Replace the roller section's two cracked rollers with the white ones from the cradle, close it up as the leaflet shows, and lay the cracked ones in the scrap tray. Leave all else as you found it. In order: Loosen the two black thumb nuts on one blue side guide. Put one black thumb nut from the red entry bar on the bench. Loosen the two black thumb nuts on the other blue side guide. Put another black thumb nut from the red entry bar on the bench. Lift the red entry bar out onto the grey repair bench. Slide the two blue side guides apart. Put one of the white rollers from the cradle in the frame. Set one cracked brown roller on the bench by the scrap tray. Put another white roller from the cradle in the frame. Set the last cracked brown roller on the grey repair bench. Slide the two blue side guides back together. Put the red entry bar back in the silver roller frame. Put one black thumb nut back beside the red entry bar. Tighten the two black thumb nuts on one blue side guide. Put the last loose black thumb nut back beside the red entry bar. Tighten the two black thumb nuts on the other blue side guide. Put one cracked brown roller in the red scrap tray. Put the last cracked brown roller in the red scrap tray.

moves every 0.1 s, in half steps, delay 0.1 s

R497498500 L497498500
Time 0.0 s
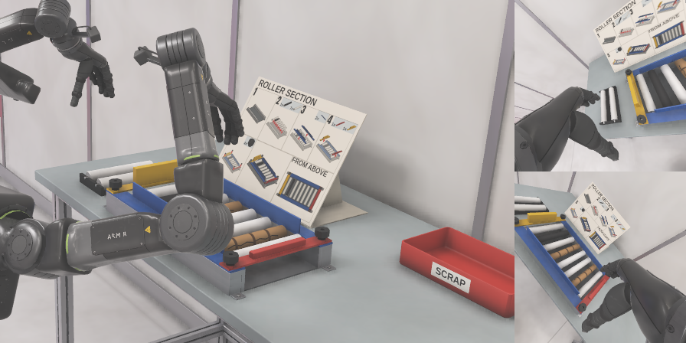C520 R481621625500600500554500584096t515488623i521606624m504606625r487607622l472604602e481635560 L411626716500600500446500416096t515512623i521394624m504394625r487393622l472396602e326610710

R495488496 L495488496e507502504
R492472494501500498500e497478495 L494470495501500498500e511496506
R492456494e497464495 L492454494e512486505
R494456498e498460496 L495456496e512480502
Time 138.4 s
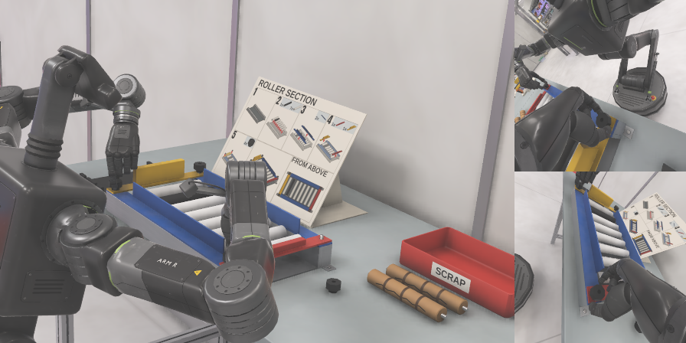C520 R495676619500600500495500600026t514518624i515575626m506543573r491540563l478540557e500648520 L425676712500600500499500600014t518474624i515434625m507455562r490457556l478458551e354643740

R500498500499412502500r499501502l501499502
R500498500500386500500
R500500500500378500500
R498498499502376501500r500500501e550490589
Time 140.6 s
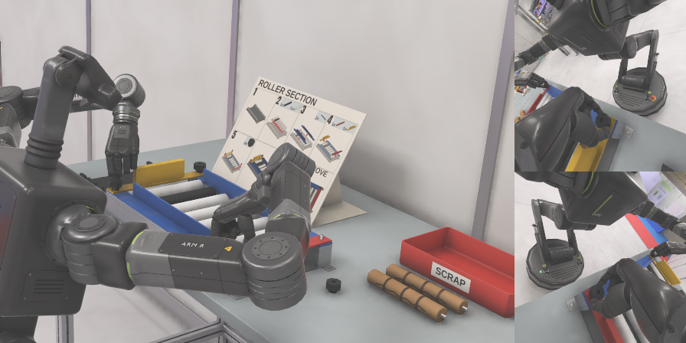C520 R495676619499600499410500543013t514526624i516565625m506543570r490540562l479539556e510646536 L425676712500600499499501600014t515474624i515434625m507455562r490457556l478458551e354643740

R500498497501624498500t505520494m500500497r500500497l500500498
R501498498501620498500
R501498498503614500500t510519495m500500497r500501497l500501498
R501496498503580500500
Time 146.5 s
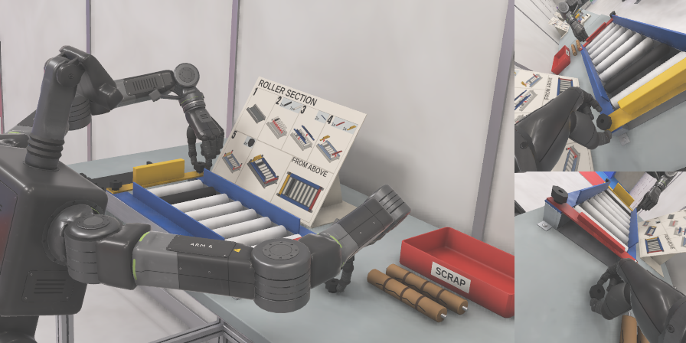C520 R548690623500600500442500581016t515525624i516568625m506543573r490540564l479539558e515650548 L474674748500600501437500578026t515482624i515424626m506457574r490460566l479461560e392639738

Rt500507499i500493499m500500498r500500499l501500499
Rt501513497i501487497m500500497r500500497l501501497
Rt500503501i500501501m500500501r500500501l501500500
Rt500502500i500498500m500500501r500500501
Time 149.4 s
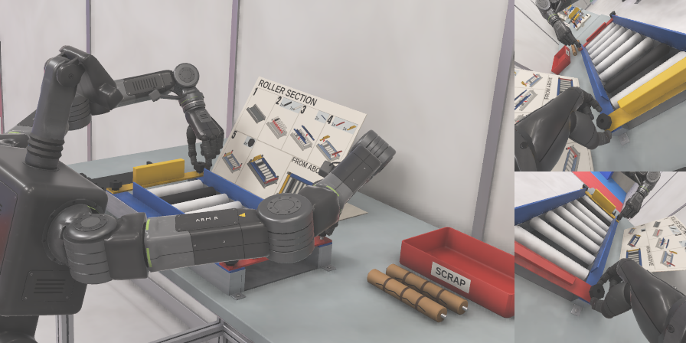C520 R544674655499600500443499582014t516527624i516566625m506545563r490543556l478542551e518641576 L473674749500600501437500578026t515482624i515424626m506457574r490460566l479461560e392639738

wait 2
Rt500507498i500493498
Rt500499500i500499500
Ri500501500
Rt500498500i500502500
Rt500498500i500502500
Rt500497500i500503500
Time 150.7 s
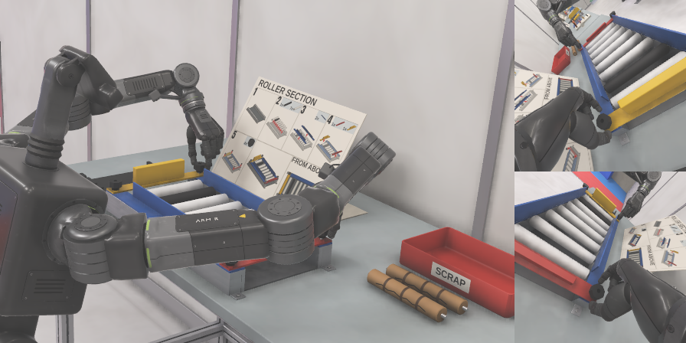C520 R544674655499600500442499582026t516519624i515575625m506545569r490541561l479540555e518642576 L473674748500600501437500578026t515482624i515424626m506457574r490460566l479461560e392639738

Rt499499500m500499504r500500502l500500502
R512498491r500500502 L485498503
R535498481m500500501l500500502 L457500513
R547500476r500500502 L444500520
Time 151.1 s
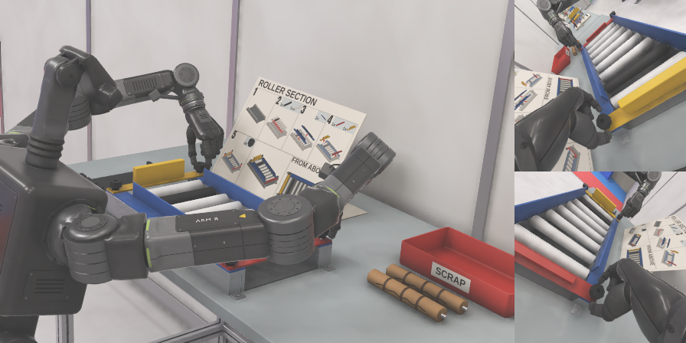C520 R545674655499600500442499582026t515518624i515575625m506544573r490541564l478540558e518642576 L473674749500600501437500578026t515482624i515424626m506457574r490460566l479461560e391639738

R541500476 L448500521
R527500475l501499501 L467500520i501507499
R512500471i500491499 L484500523i500510499
R498498470i501490499 L502498524i500509499
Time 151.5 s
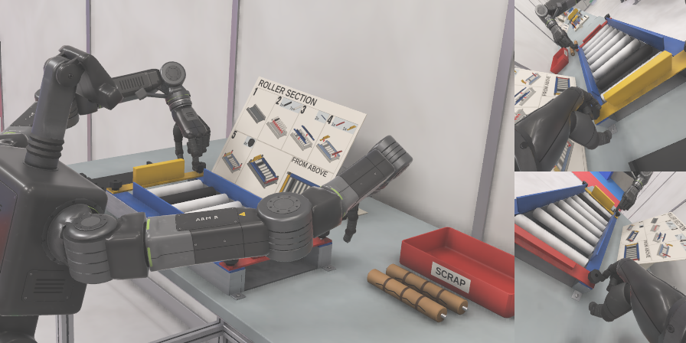C520 R552675651499600501443499582030t515518624i514582625m506544574r490541566l478540559e518642579 L464675752500600501438500578029t515482624i515419626m506457574r490460566l479461560e384640740

R480498470i502490499 L517498523i499506499
R466500476i502492500e502498458 L529496518e554492486
R455502486 L538498509
R457502500i501505502 L541500499i498492501
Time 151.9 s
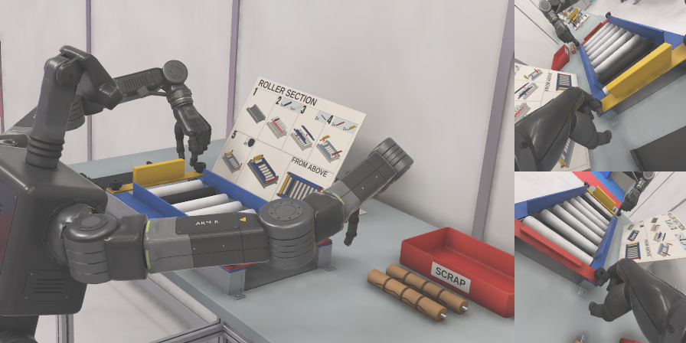C520 R551674646499600501443499582022t515518624i515567624m506544574r490541566l479539560e518642572 L466675757500600500438500578021t515482625i517434624m506457574r490460566l479461560e389640739

R461502511i500509502 L541502489i498488502
R473502519i500512502 L530502480i497484503
R484502523i499514502 L518502471i497481503
R500500526i498514501 L499502466i498482502
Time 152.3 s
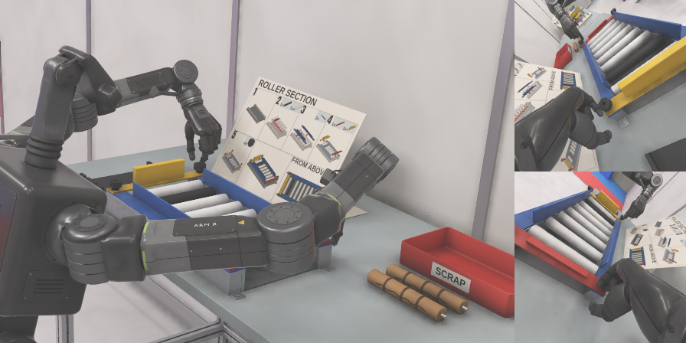C520 R544675647499600500443499582022t515518624i517566625m506544574r490541566l479539560e518642568 L472674757500600500437500578021t515481625i515435624m506457574r490460566l479461560e397639736

R516498525i498513501 L482498468i500488500
R530498520i498509500 L470498480i501497500
R537500511i497502499 L464498487i501505500
R538500499i497497499 L462498496i501509500
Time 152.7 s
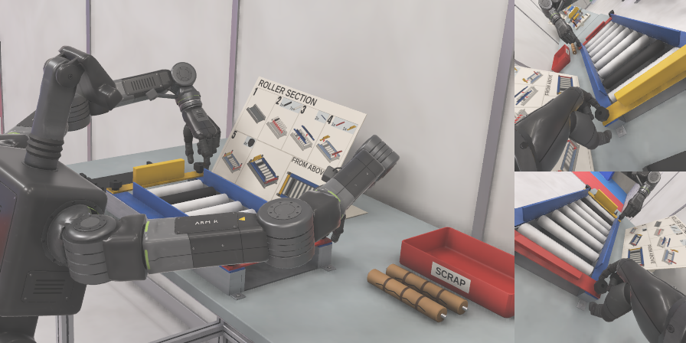C520 R546675652499600500442499581031t515518624i516584626m506544574r490541566l479539560e518642574 L470675752500600501437499578031t515482624i514415625m506457574r490460566l479461560e391639739

R533498490i498493500 L464496505i502512500
R522496482i500490500 L472498514i502514500e486498502
R507498478i501491500 L483498522i501515499e506496499
R492498474i501491500 L500498526i500512499
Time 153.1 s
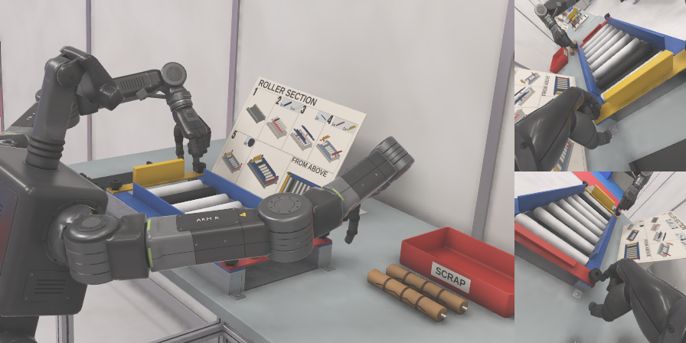C520 R553675651499600500443499582030t515518624i513582625m506544574r490541566l479539560e518642579 L464675752500600501438500578029t515482624i516419626m506457574r490460566l479461560e384640740

R480500474i502491500 L516500525i499508499
R464498477i502493500 L529498518i499502499
R454500484 L537498508i499497500
R454502497i501505500e501498476 L538498499i498492501
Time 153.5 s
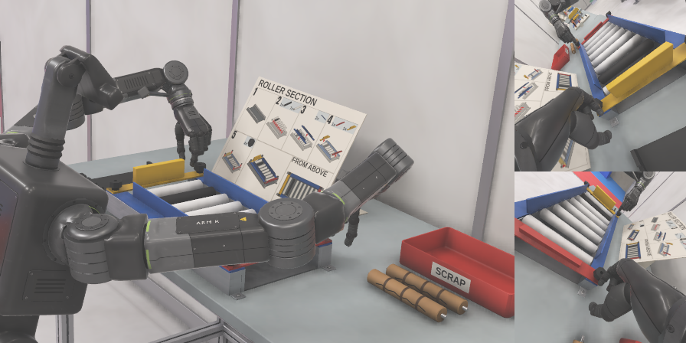C520 R550674646499600501443499582022t515518624i515566624m506544574r490541566l479539560e518643570 L467675757500600500437500578020t515481625i517437623m506457574r490460566l479461560e391639738

R461502511i500509501 L537502491i498488502
R473502519i500512501 L529502482i497484502
R485502526i499514502 L519502472i498481503
R501500528i498513501 L501502466i498480502
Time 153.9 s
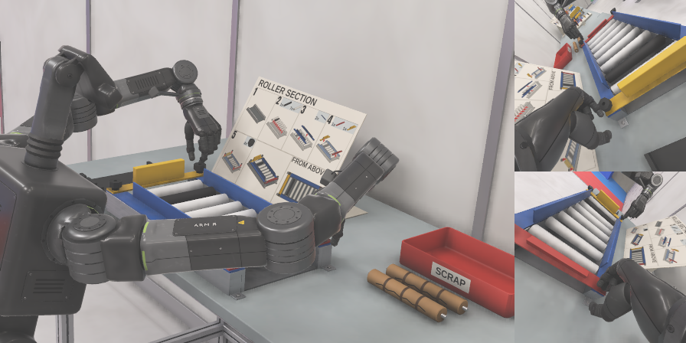C520 R544675647499600500443499582023t515518624i517567624m506544574r490541566l479539560e518642568 L472675757501600501437500578019t515481625i516438623m506457574r490460566l479461560e397639737

R515498527i497512501 L481502465i499484501
R528500519 L468498476i501493500
R535500510 L463498486i501501500e456498511
R538500499i498496500 L462498496i501505500e459496507
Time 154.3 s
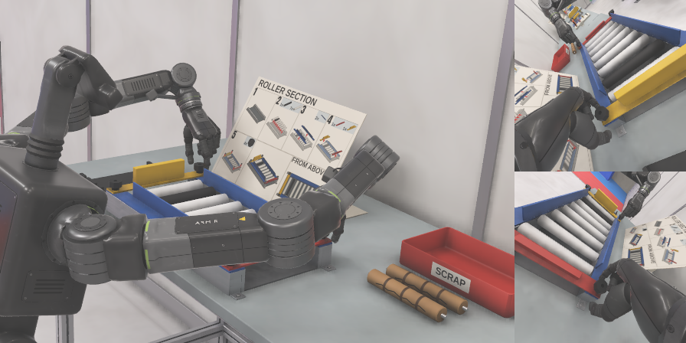C520 R546675652499600500442499582031t515518624i515584626m506544574r490541566l479539560e518642574 L470675752500600501437499578031t515482624i513415625m506456574r490460566l479461560e390640739

R534498489i499493500 L464498505i501508500
R522498482i500490500 L472498514i501511500
R506498476i501491500 L484498521i501513500
R492498474i501492500 L500498526i500512500
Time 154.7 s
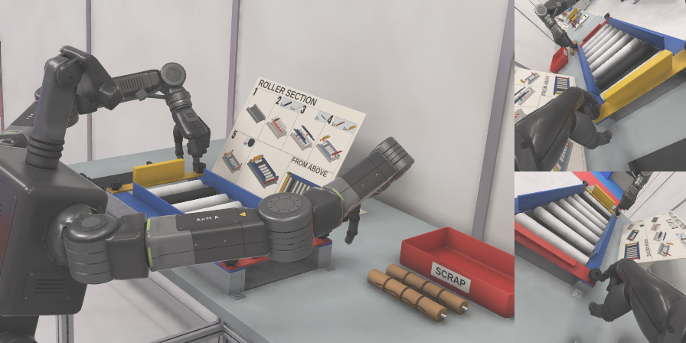C520 R553675651499600500443499582030t515518624i513581626m506544574r490541566l479539560e518642579 L464675752500600501438500578030t515482624i515416625m506456574r490460566l479461560e383639740

R480498474i502491499 L516498525i500510500
R466498479 L531498519i499506499
R456500488 L540500511i498499500
R454502500i501505501e501500476 L543500510i498494500
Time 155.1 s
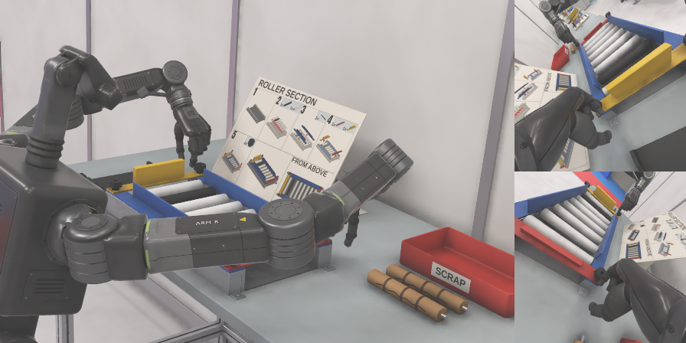C520 R550675646499600501443499582022t515518624i515566624m506544574r490541566l479539560e518643570 L467675757500600500438500578020t515482625i517436624m506457574r490460566l479461560e391639738

R460502512i500508502e500498490 L543502516i497488502
R471502521i500512502e499498504 L540502501i497486502
R485502526i499513502 L535502471i498488501
R498500529i498514501 L516498449i500497500
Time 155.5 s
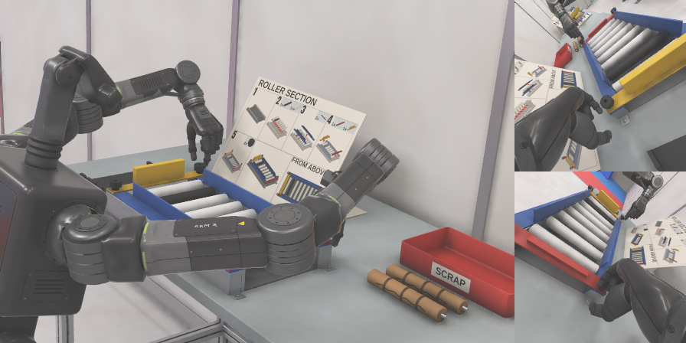C520 R544675647499600500443499582023t515518624i517568625m506544574r490541566l479539560e518643568 L475675758500600500438500578025t515481625i514425626m506457574r490460566l479461560e401639735

R514498528i498513501 L490498441i501500500
R530498523i498511501 L474498455i501502500
R537500514i497503500 L481500475e464494510
R537498501i497497500 L493498489e489494501
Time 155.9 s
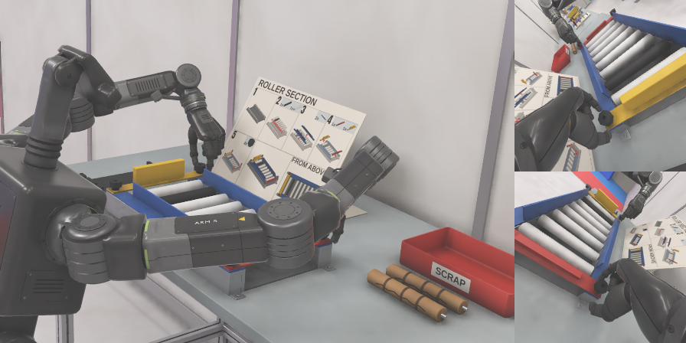C520 R546675652499600500442499581031t515518624i516584626m506544574r490541566l479539560e518643574 L474675750500600501437499578027t515482624i515424626m506457574r490460566l479461560e393640738

R531498489i498494500
R520498480i499493500
R507496475i501493500
R492498474i501493499
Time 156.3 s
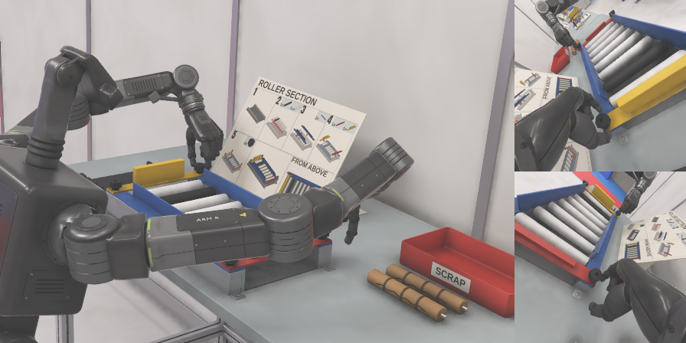C520 R553675651499600500443499582030t515518624i513581626m506544574r490541566l479539560e518642579 L473675749500600501437499578026t515482624i515424625m506457574r490460566l479461560e391639738

R480498474i502492499
R464498477i502493499
R453498486e501500466
R452500500i501504501e500498477
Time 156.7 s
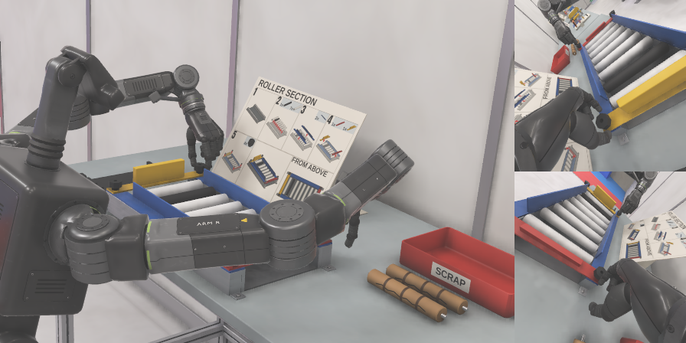C520 R551675646499600501443499582024t515518624i515569624m506544574r490541566l479539560e518643571 L473675748500600501437500578026t515482624i515424625m506457574r490460566l479461560e391639738

R459502511i500507501
R471504521i500510502
R485504526i499511502
R495502536i499511501
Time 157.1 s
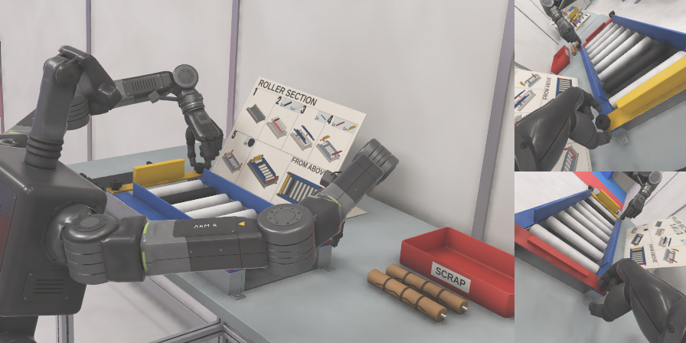C520 R544675647499600500443499582023t515518624i516568624m506544574r490541566l479539560e518643567 L473675748500600501437500578026t515482624i515424625m506457574r490460566l479461560e391639738

R500500546i498510501
R503500542
R499498524i499501500
Ri500496499
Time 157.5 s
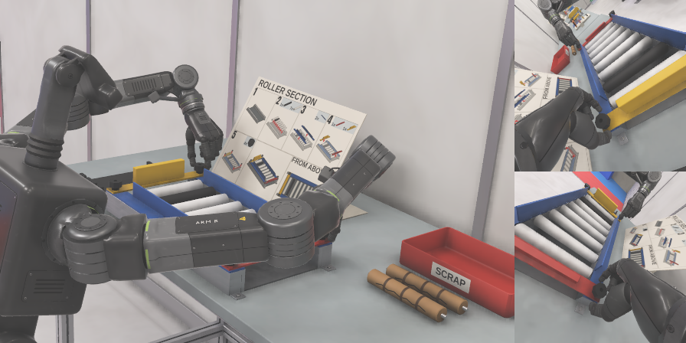C520 R544676654499600500442499582029t515518624i515580626m506544574r490541566l479539560e518643575 L473676749500600501437500578026t515482624i515424625m506457574r490460566l479461560e391639738

Ri500495499
hold
Ri500498500
hold
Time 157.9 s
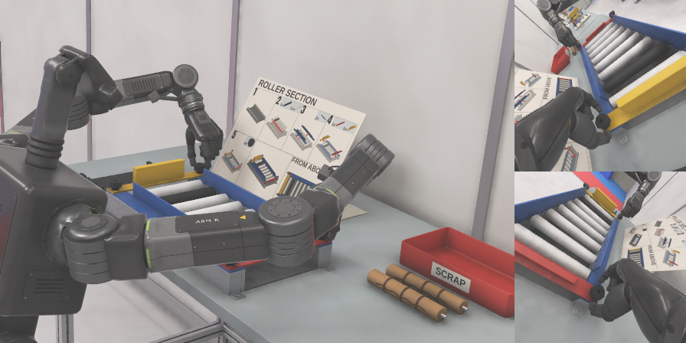C520 R544675655499600500442499582027t515518624i515576625m506544574r490541566l479539560e518642575 L473675748500600501437500578026t515482624i515424625m506457574r490460566l479461560e391638738

hold
L501498498
hold
R500500497
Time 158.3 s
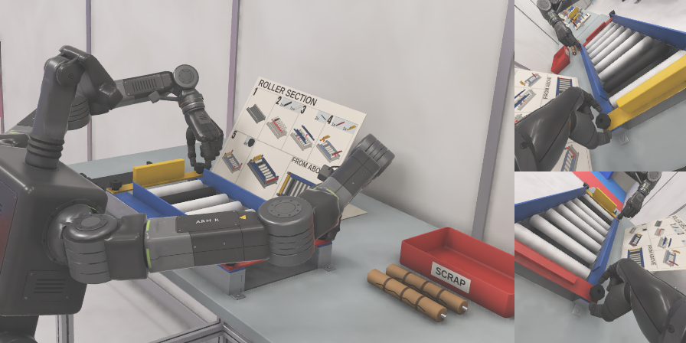C520 R544675655499600500442499582027t515518624i515575625m506544574r490541566l479539560e518643575 L473675749500600501437500578026t515482624i515424625m506457574r490460566l479461560e391639738

hold
hold
R523496487 L470498510
R544496479 L445500518
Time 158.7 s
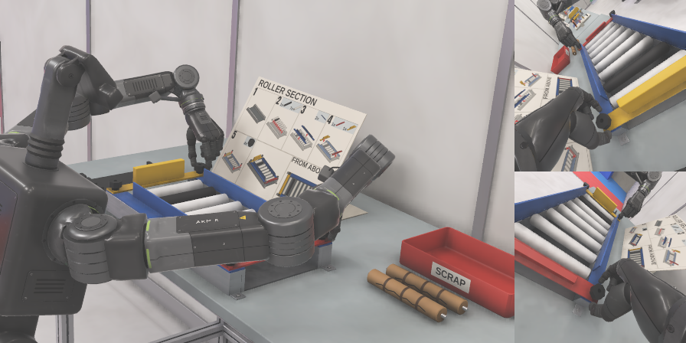C520 R544676655499600500442499582027t515518624i515575625m506544574r490541566l479539560e518643575 L473675748500600501437500578026t515482624i515424625m506457574r490460566l479461560e392639738

R550498475 L442498523
R536498477 L457498520
R518500473i501492500 L477498523i500508500
R502500471i502491500 L492500524i500509499
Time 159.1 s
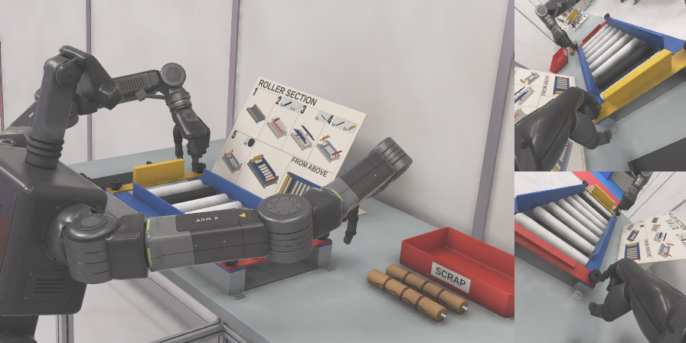C520 R553675651499600501443499582030t515518624i514581625m506544574r490541566l479539560e518643579 L464676752500600500438500578029t515482624i515419626m506457574r490460566l479461560e384640740

R486500472i502491500e503498470 L510500523i500508499
R472500474 L524498521i499505499
R459500481i502497500 L536498515
R455502493i502504500 L542500507i497495501
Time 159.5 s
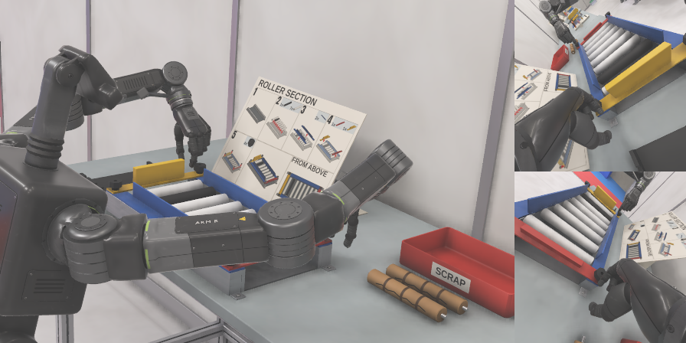C520 R551675646499600501443499582023t515518624i515567625m506544574r490541566l479539560e518642573 L466675757500600500438500578021t515482625i517434624m506457574r490460566l479461560e387640739

R458502505i501508501 L542502495i497490501
R463502515i500511501 L537502485i497486502
R465500516i499513502 L524502476i497483502
R468500516i498513501 L513502467i497480503
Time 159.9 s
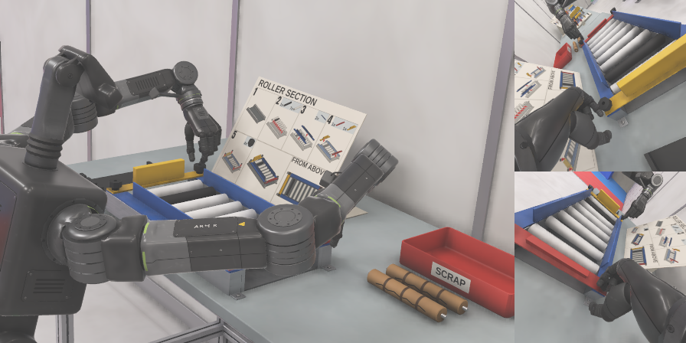C520 R544676647499600500443499582023t515518624i517569625m506544574r490541566l479539560e518643567 L472675758500600500437500578021t515481625i515435624m506457574r490460566l479461560e396640737

R490498530 L511498466i499485501e496494499
R511496544i499500500 L516494469i500492500
R517496541i499497500 L505496471i501503500
R510500520500496500500 L486502472500492500500i501507500
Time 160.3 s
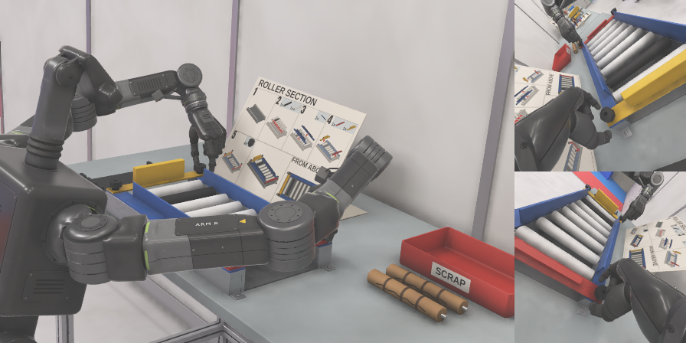C520 R543675654499600500442499582028t515518624i515578625m506544574r490541566l479539560e518643572 L475675752500600501437499578030t515482624i513416626m506457574r490460566l479461560e396639737

R500498503501474498500i500498500 L479498481500456500500i501508500
R497496498501452498500e493494565 L486494489501416498500e403488518
R496496499500440500500 L495496496500394497500e406478511
R498498499500440500500 L498500499500394497500e426466501
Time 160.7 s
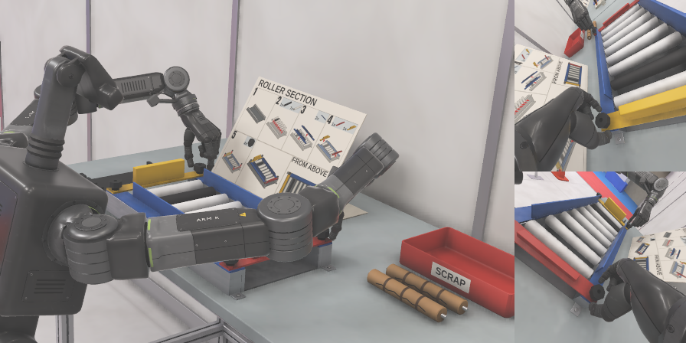C520 R544676655499600501427499568027t515518624i515576625m506544574r490541566l479539560e518643580 L473676749499600501414499551026t515482624i515424626m506457574r490460566l479461560e383638740

R498498499500456500500 L501498498497424498500
R497500498500478500500 L500496497498462499500
hold
Ri500499500 Li500502500
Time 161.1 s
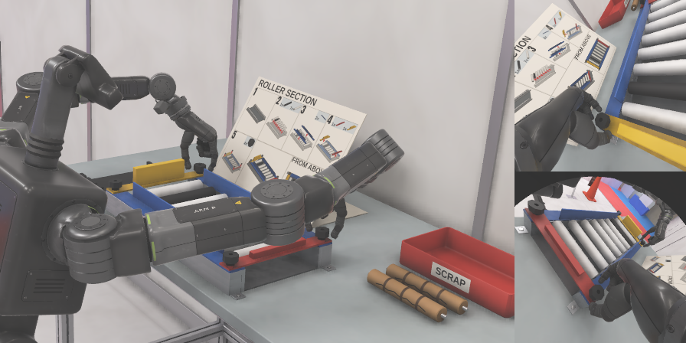C520 R544676655499600500412499548027t515518624i515576625m506544574r490541566l479539560e515641593 L473676749500600500401500510026t515482624i515424626m506457574r490460566l479461560e373633740

Rt500504500i500495500 L500498497t500496500i500506500
hold
Rt500504500i500495500 Lt500495500i500506500
Rt500504500i500495500 Lt500495500i500507500
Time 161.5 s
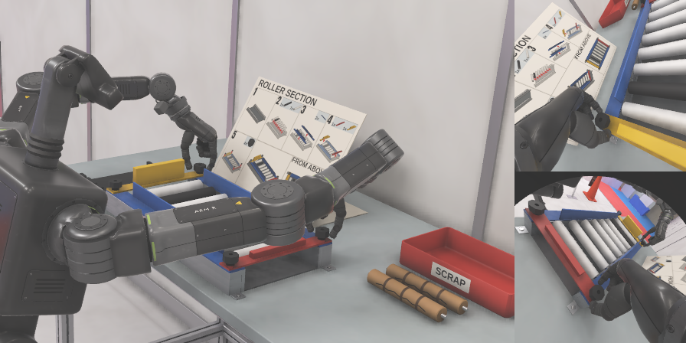C520 R544676655499600500412499548022t515521624i515572625m506544574r490541566l479539560e515641593 L473676749500600500401500510021t515479625i515429626m506457574r490460566l479461560e373633740

Ri500495500 Lt500495500i500506500
Rt500504500i500495500 Lt500495500
Rt500499500i500495500 Lt500498500i500501499
Rt501505499i501494498 Lt500494499i501509498m500500499r500500499l500500499
Rt501513497i502487496m500500497r500500497l500500498 Lt501487496i502517495m500500497r500500497l500500498
Rt502521495i503482494 Lt502480494i504524493l501500497
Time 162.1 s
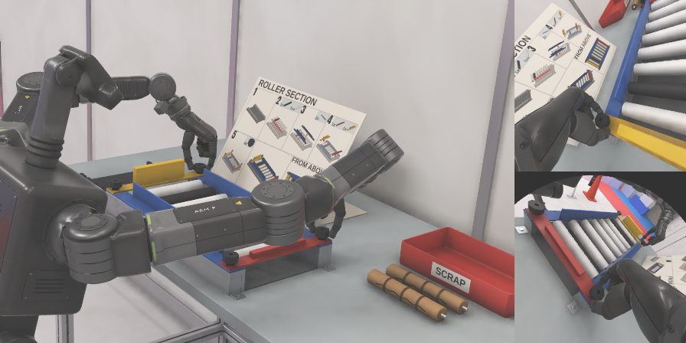C520 R543676655499600500412499548018t515522624i515566626m506544574r490541566l479539560e515641593 L473676749500600500401500510015t515474625i515432626m506457574r490460566l479461560e373633740

R500498497500528500500i503482494m500500497l501500497 L498496499500528500500m500500497r500500497
R500498497498568499500t502520495i503481494m500500497r500500497l501501497 L498496499500566500500t502480494m500500497r500500497l501499497e545546507
R499498494498600499500t501517496i501484495m500500497e519504371 L497496498500600500500m500500497r500500497
R499498494500614500500t503518495i501482494m500500497r499500497l500500498 L497498498500614500500m500500497r500500497l500500498
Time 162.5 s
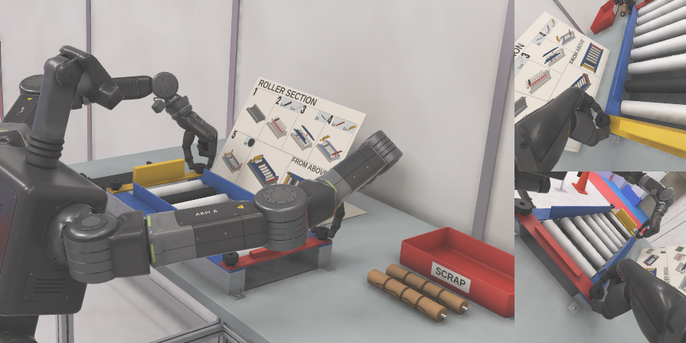C520 R544676656499600500423500564015t514525624i517565625m507544570r491541563l479539557e517642585 L473676749500600500404500529013t516473624i516434626m506456570r490460562l479461557e376636741

R498496496502618501500t505519495i502481494m500500497r499500497l500500498 L498496499500618500500m500500497r500500497l500500498
R500496497503610500500m500500497l500500498e490470409 L500498497500610500500
R500496497501598498500m500500497r500501497l500501498 L498498499500598500500m500500497r500499497l500499498
R497496498501568498500 L497496498502568501500
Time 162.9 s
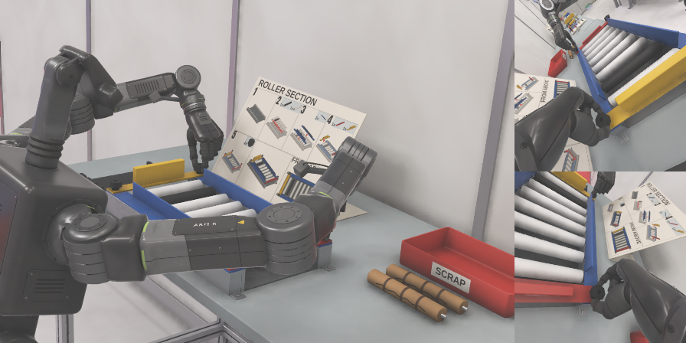C520 R544676655499600500487500599015t513525624i516565625m507544566r490541559l479540554e517640563 L473676749500600500449500586013t516473624i516434626m506456567r490460559l479461554e397641737

R497498498502534501500m500501497r500501498l500501498 L497496498502534501500
Lm500499498r499499499l500499499
hold
Rt507518495r500501499l500501499
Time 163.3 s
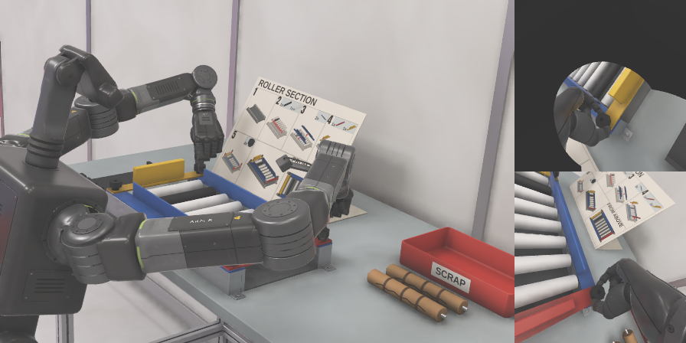C520 R544676655499600501517500599015t512526624i516565625m507545563r490542557l478541552e516636558 L473676749500600499478501597013t517473624i516434626m506456564r490459557l479460552e410641731

Lr500499499l500499499
Rt506516496i501484495 Lt500483495i502519494
Rt502506499i500493498 Lt500493498i501508498
Rt499500500i501500500r500499501l500499501 Lt500501500i500499500r500501501l500501501
